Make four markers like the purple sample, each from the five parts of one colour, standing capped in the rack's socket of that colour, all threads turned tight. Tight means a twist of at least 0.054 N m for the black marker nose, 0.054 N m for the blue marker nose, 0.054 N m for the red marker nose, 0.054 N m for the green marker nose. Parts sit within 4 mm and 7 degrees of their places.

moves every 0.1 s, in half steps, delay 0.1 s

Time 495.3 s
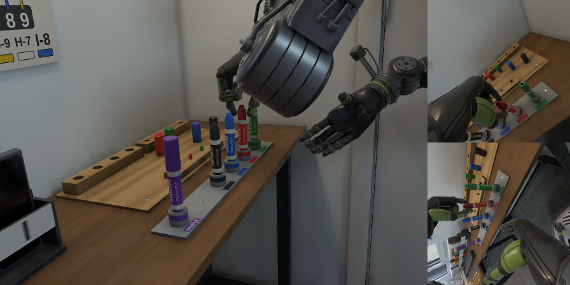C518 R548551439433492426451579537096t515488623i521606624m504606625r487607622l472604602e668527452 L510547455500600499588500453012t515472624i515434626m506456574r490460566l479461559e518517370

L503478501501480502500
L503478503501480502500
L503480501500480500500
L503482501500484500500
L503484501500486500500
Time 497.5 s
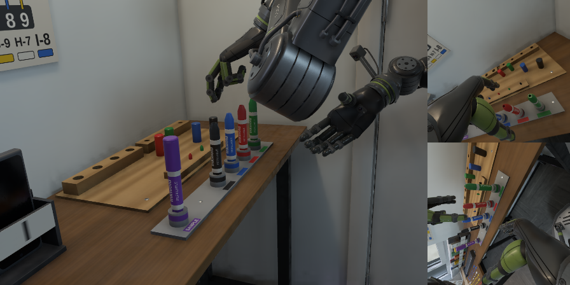C518 R548551439433492426451579537096t515488623i521606624m504606625r487607622l472604602e668527452 L511540455500600501597500475093t515506624i524399626m506397625r490460566l479461559e522520379

L502512499t500488500i500507499m500512500e498496494
L502514499t500489500i500508499m500512500
L500518500t500486500i500511500m500512500
L500520500t500487500i500511500m500512500
L502518499t500490500i500512500m500512500
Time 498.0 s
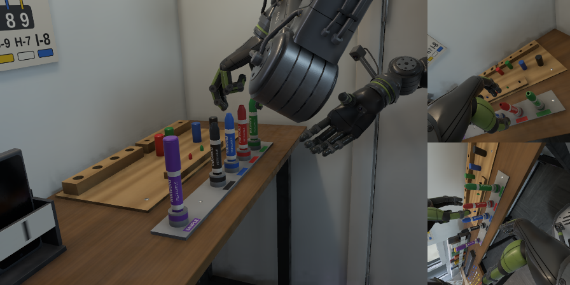C518 R548551439433492426451579537096t515488623i521606624m504606625r487607622l472604602e668527452 L510546455500600500597500475049t515482625i524418626m506419625r490460566l479461559e522520376

L502516499t500497500i500512500m500512500
L502514499498500501500t500498500i500505500m500505500
L500510500t500498500i500505500m500504500
L501504502t500497499i500502499m500502499
Lt500498500i500503500m500502500
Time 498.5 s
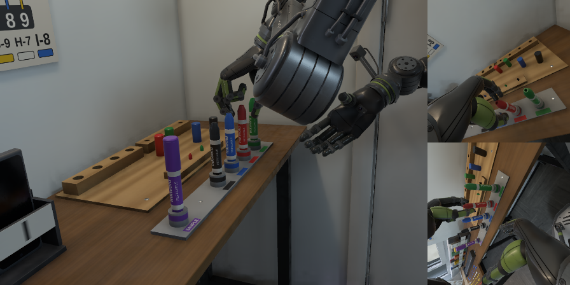C518 R548551439433492426451579537096t515488623i521606624m504606625r487607622l472604602e668527452 L510549455500600500597500475032t515477624i524429625m506430625r490460566l479461559e523521375

Lt500496499m500502499
Lt500501500i500499500m500499500
Lt500496500i500505500m500504500
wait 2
Lt500496500i500505500m500504500
Lt500496500i500505500m500504500
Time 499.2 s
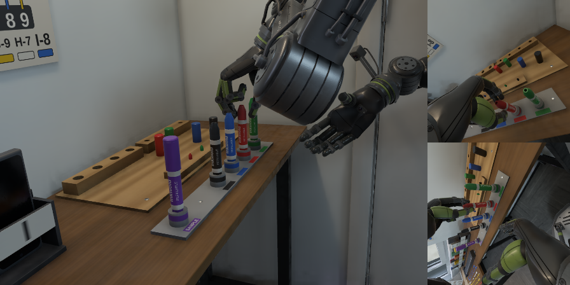C518 R548551439433492426451579537096t515488623i521606624m504606625r487607622l472604602e668527452 L510549455500600500597500475022t515471624i524435625m506435625r490460566l479461559e523521375

Li500505500m500504500
Lt500496500i500506500m500505500
Lt500501500i500502500m500504500
Li500500499m500505500
Lt500495499i499504499m500501500
